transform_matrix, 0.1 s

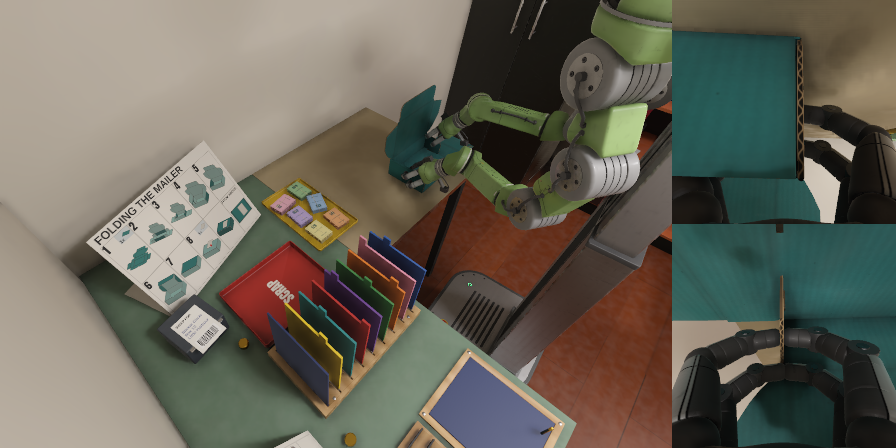R 530 -209 835, 59 -4 -81, 7 100 0, 0, tips 18 -8 131, 18 6 130, -18 6 129, -18 -5 129. L 488 14 816, 73 -5 -68, 6 100 -1, 34, tips 18 16 131, 18 -34 132, -18 -20 131, -18 14 131. Base. Camera 61 930 1680, 42 -50 -76, -76 -64 0
right matrix: -0.803 0.074 0.591 0.530 0.060 0.997 -0.044 -0.209 -0.593 0.000 -0.805 0.835; gripper: 0.000; thumb: 0.018 -0.008 0.131; index: 0.018 0.006 0.130; middle: -0.018 0.006 0.129; ring: -0.018 -0.005 0.129
left matrix: -0.681 0.059 0.730 0.488 0.031 0.998 -0.052 0.014 -0.731 -0.013 -0.682 0.816; gripper: 0.034; thumb: 0.018 0.016 0.131; index: 0.018 -0.034 0.132; middle: -0.018 -0.020 0.131; ring: -0.018 0.014 0.131
base: 0.000 0.000 0.000

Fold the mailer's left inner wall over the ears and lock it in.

right matrix: -0.809 0.074 0.583 0.529 0.060 0.997 -0.043 -0.208 -0.584 0.000 -0.812 0.830; thumb: 0.018 0.000 0.126; index: 0.020 -0.009 0.119; middle: -0.018 -0.007 0.122; ring: -0.018 0.008 0.121
left matrix: -0.670 0.066 0.740 0.488 0.046 0.998 -0.047 0.018 -0.741 0.003 -0.671 0.813; gripper: 0.030; thumb: 0.018 0.015 0.130; index: 0.018 -0.032 0.131; middle: -0.018 -0.019 0.131; ring: -0.018 0.014 0.130
